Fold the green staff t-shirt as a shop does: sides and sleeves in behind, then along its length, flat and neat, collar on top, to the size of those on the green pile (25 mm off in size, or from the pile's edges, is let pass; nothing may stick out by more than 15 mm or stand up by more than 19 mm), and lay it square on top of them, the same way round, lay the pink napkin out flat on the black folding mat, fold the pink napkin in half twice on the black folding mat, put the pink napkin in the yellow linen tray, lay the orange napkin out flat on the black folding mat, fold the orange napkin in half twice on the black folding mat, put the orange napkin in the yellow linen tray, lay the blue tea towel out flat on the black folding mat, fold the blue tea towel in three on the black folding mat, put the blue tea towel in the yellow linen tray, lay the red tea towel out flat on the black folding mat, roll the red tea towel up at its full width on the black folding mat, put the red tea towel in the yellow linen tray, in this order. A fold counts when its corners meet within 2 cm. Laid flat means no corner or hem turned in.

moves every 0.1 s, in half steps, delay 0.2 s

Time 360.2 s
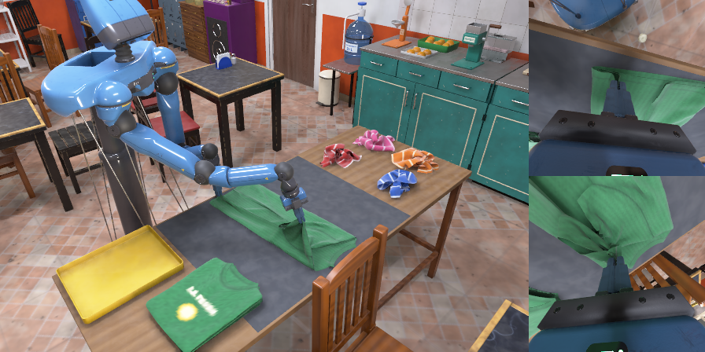C534 R529757555529595490593474528004e433710576 L435782635510599490572500570003e379752696

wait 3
R498500498
R496500496 L496500498 B501502500
R494500496 L492500494 B503503500
R492498496 L490500492 B504504500
R490500492 L490500492 B505506500
R486500488 L488500490 B506508500
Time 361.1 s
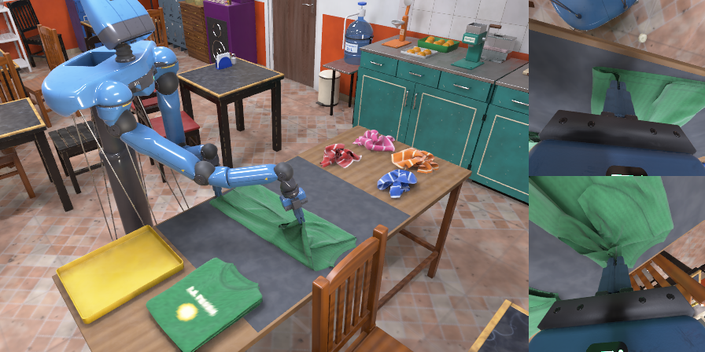C534 R528757555530595490593474528004e433710576 L435782635510599490572500570003e380752697

R482500488 L484500488 B507508500
R482498488 L480500486 B507509500
R480500484 L478498484 B508510500
R478500482 L478498482 B509511500
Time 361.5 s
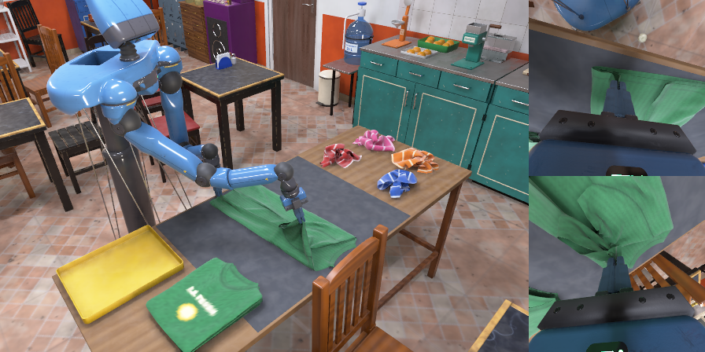C534 R529757555530595490592474528004e434714578 L435782635510599490572500570003e383752699

R478500482 L478500482 B509511500
R476502482 L476500482 B510512499
R476498482 L474500482 B510512499
R474498482 L474500480 B510513500
